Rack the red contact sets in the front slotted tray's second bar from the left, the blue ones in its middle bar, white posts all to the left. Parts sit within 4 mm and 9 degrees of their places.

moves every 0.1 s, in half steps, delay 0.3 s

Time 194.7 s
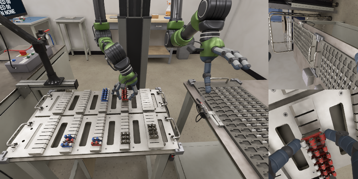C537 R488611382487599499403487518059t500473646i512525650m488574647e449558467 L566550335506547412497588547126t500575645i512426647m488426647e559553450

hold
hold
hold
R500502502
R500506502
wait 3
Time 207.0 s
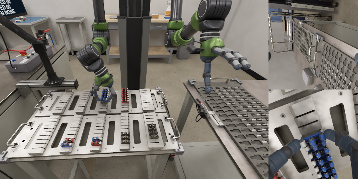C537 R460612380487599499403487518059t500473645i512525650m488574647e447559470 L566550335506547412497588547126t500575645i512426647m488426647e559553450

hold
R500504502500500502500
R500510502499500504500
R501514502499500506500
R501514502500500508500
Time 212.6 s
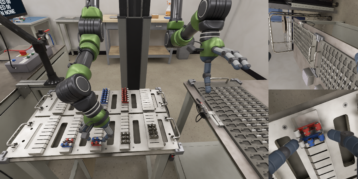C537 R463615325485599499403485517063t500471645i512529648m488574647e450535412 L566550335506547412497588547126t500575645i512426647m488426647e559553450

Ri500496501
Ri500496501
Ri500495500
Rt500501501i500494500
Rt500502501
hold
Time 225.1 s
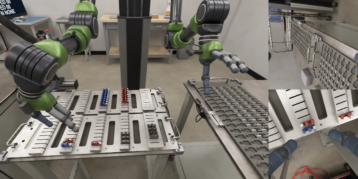C537 R434591320514599501598486483069t500466645i512531647m488574647e445532403 L566555335506547412497588547126t500575645i512426647m488426647e559559450

R501548504e501548496 L501548502e501550496
R501540504e500548498 L500540502e500548492
R501526502e501536496 L500526502e500538490
hold
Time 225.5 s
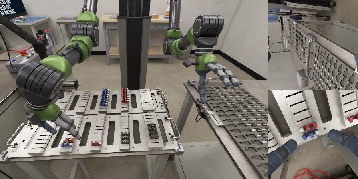C537 R434601320514599501598486483069t500466645i512531647m488574647e445538403 L566565335506547412497588547126t500575645i512426647m488426647e559566451

hold
hold
hold
hold
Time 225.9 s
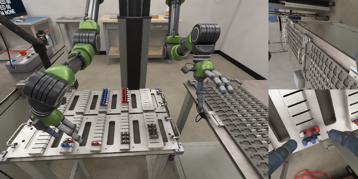C537 R434606320514599501598486483069t500466645i512531647m488574647e445546403 L566570335506547412497588547126t500575645i512426647m488426647e559573450

R500500502
R500502502
R499512504
R499522504
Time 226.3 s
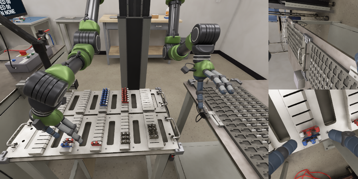C537 R434606320514599501598486483069t500466645i512531647m488574647e445546403 L566570335506547412497588547126t500575645i512426647m488426647e559573450

R499534504
R500540502
R500534502
R500524502
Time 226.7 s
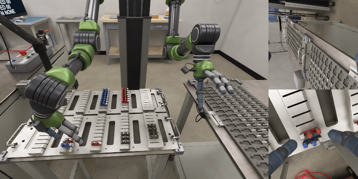C537 R434610320514599501598486483069t500466645i512531647m488574647e445546403 L566570335506547412497588547126t500575645i512426647m488426647e559573450

R500512502
hold
hold
hold
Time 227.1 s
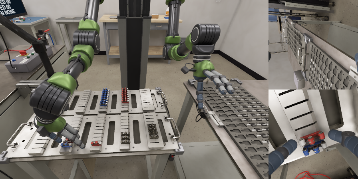C537 R434615320514599501598486483069t500466645i512531647m488574647e445545403 L566570335506547412497588547126t500575645i512426647m488426647e559573450

Rt500506500i500495500
Ri500497501
Rt500505500i500497501
Ri500497501
Ri500497501
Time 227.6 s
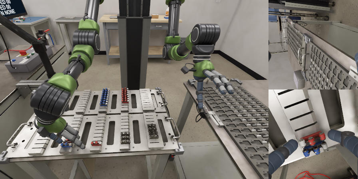C537 R434615320514599501598486483064t500470645i512528647m488574647e445545403 L566570335506547412497588547126t500575645i512426647m488426647e559573450

Ri500497501
Ri500497501
Rt500501500i500497501
Rt500502501i500497501
Ri500496501
Rt500503500i500495500
hold
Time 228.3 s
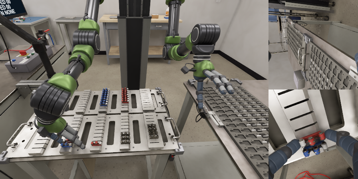C537 R434615320514599501598486483060t500472646i512525650m488574647e445545403 L566570335506547412497588547126t500575645i512426647m488426647e559573450

Rt500503498
hold
R499490504
R499478504
R499458504
R501442502496502499500
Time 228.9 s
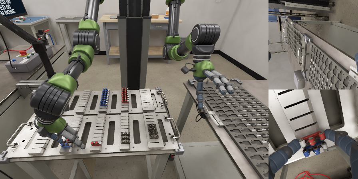C537 R434615320514599501598486483059t500473645i512525650m488574647e445545403 L566570335506547412497588547126t500575645i512426647m488426647e559573450

R506436510482510498500
R511442521465522494500
R523460542446544485500
R536476558436566477500
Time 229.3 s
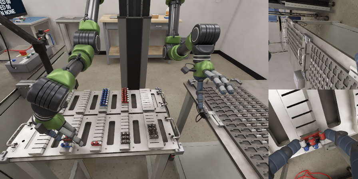C537 R434608320514599499597486482059t500473645i512525650m488574647e445548405 L566570335506547412497588547126t500575645i512426647m488426647e559573450

R549492573436586466500
R557498579444598460500
R563502583455602455500
R565502581466602451500
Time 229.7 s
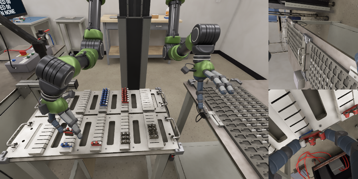C537 R439601326517592464588469463059t500473645i512525650m488574647e446566427 L566570335506547412497588547126t500575645i512426647m488426647e559573450

R568504580477600451500
R568504578483600451500
R568504576491598453500
R568502576497596452500
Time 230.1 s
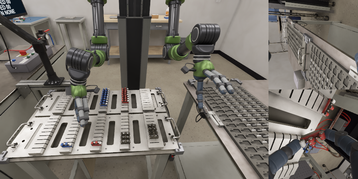C537 R449601339507574433543437435059t500473645i512525650m488574647e448575449 L566570335506547412497588547126t500575645i512426647m488426647e559573450

R569500574503594451500
R569500574508596450500
R570500570512598449500
R570500570518600449500
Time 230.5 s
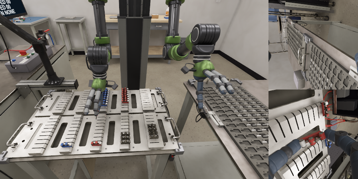C537 R461602351486571431483429431059t500473645i512525650m488574647e450578459 L566570335506547412497588547126t500575645i512426647m488426647e559573450

R570498568525602448500
R567496565531600448500
R562496558534594451500
R554500552535586455500
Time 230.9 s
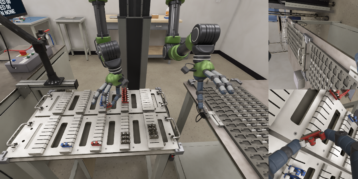C537 R473602364472582449429447454059t500473645i512525650m488574647e451578461 L566570335506547412497588547126t500575645i512426647m488426647e559573450

R544508541533572463500
R533516533530560470500
R524526522523542479500
R515530516516528485500
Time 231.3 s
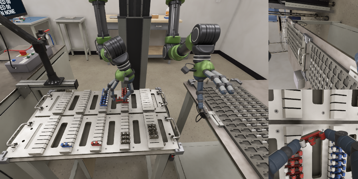C537 R484602374478596481403477495059t500473645i512525650m488574647e452577459 L566570335506547412497588547126t500575645i512426647m488426647e559573450

R506528510508514492500
R501520504
hold
hold
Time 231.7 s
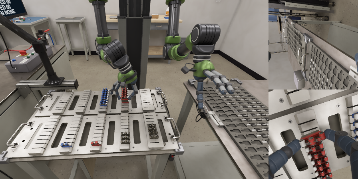C537 R488607378488599499402488517059t500473645i512525650m488574647e452578459 L566570335506547412497588547126t500575645i512426647m488426647e559573450

R500500502
hold
hold
hold
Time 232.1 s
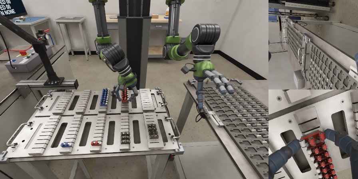C537 R488609378489599499402489518059t500473645i512525650m488574647e451578460 L566570335506547412497588547126t500575645i512426647m488426647e559573450

hold
hold
hold
R498508501
R498516500498500500500
R498516500
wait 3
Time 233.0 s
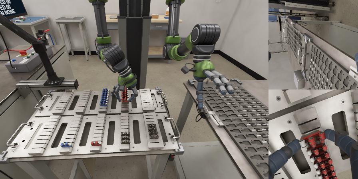C537 R488611378489599499402489518059t500473645i512525650m488574647e451578461 L566570335506547412497588547126t500575645i512426647m488426647e559573450

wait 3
R500504502
R500506502
R500506502
hold
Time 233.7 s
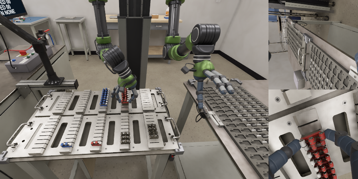C537 R488611378489599498402490518059t500473645i512525650m488574647e451578461 L566570335506547412497588547126t500575645i512426647m488426647e559573450

R500500502
hold
hold
R500504502500500502500
R501510502499500506500
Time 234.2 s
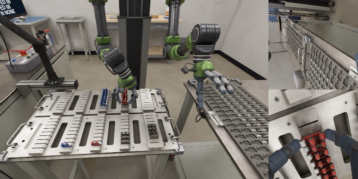C537 R488612378489599499402490518059t500473645i512525650m488574647e451578461 L566570335506547412497588547126t500575645i512426647m488426647e559573450

R501514502500500510500
R501512502500502510500
R502510500
R501508502499502504500
R500504502500500502500
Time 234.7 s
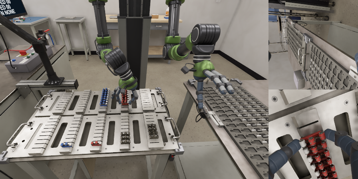C537 R488614378485599498403485518059t500473645i512525650m488574647e452578461 L566570335506547412497588547126t500575645i512426647m488426647e559573450

hold
hold
hold
Rt500492500i500506500 L500498502
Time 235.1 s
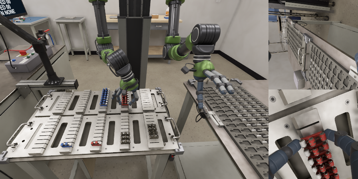C537 R488616378483598498403483519058t500474645i512524650m488574647e452578461 L566570335506547412497588547126t500575645i512426647m488426647e559573450

hold
Rt500492500i500506500
Rt500497500i500503499
Ri500503499
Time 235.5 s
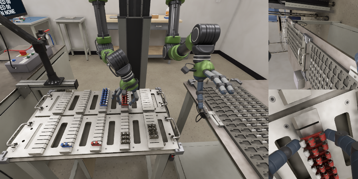C537 R488616378483598498403483519065t500468645i512528650m488574647e452578461 L566570335506547412497588547126t500575645i512426647m488426647e559573450

Rt500501501i500503499
Ri500503499
hold
Ri500501499
Ri500500499
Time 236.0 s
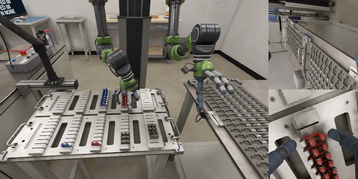C537 R488616378483598498403483519070t500466645i512532649m488574647e452578461 L566570335506547412497588547126t500575645i512426647m488426647e559573450

hold
Ri500499499
Ri500499499
R500498502i500499499
R500492502
R500484502
R500470502
R500460500
R496456491
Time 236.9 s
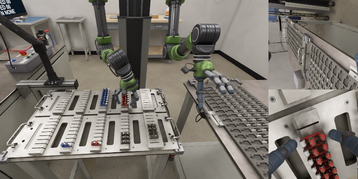C537 R488615378483598498403483519069t500466646i512531647m488574647e452578461 L566570335506547412497588547126t500575645i512426647m488426647e559573450

R491460479
R480470456
R470482433
R460492410500498498500
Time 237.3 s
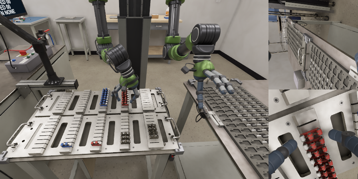C537 R488610377483599498403483519069t500466646i512531647m488574647e452577459 L566570335506547412497588547126t500575645i512426647m488426647e559573450

R454498397
R450498390
R449498387500500498500
R449496387
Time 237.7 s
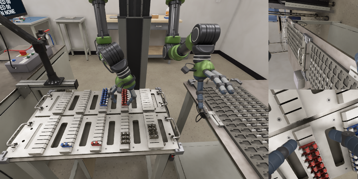C537 R483606365483599499403484518069t500466646i512531647m488574647e454574446 L566570335506547412497588547126t500575645i512426647m488426647e559573450

R449498387
R450498390499498498500
R451498394
R458498406
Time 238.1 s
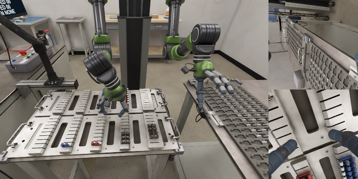C537 R474606345484599500403485518069t500466646i512531647m488574647e453567430 L566570335506547412497588547126t500575645i512426647m488426647e559573450

R465500422
R476510445
R484522465
R492534484
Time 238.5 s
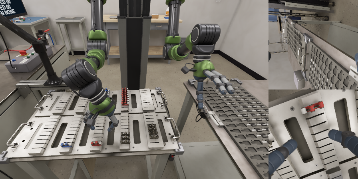C537 R466606327485599500403486517069t500466646i512531647m488574647e450557415 L566570335506547412497588547126t500575645i512426647m488426647e559573450

R495540495
R498534500
R500526502500500500500
hold
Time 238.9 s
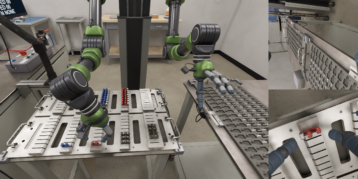C537 R463611321485599499403486517069t500466646i512531647m488574647e450554411 L566570335506547412497588547126t500575645i512426647m488426647e559573450

hold
R501500504
hold
hold
